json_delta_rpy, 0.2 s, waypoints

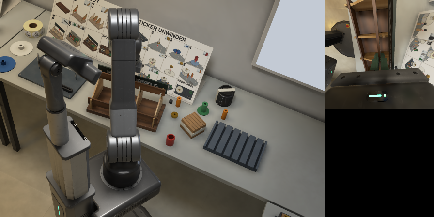R 331 343 175, 0 0 -100, 80 60 0, 5. Base. Camera -449 -678 1507, 46 46 -76, 79 -60 11

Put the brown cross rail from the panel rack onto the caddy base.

{"arm": {"position": {"x": 10.0, "y": 4.9, "z": -35.0}, "rotation": {"roll": -0.3, "pitch": -0.2, "yaw": -0.5}, "grip": 0.00}}
